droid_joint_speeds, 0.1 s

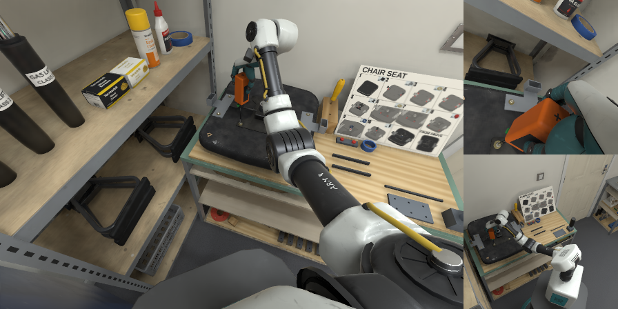R joints 59 13 69 28 -93 -23, 661 -288 274, 2 3 -100, 91 42 3, 36, tips 17 20 124, 24 71 125, 6 70 125, -11 43 56, -22 42 51. Torso joints 381. Base. Head -20 50. Camera 74 -30 677, 59 -22 -78, -34 -94 0

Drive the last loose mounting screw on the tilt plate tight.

[0.01, 0.01, -0.03, 0.01, 0.01, -0.01, 0.78, 0.000, 0.000, 0.000, 0.000, 0.000, 0.000, 0.000, 0.000, 0.000, 0.000, 0.000, 0.000, 0.000, 0.000, 0.000, 0.000, 0.000, 0.000, 0.00, 0.00, 0.00]
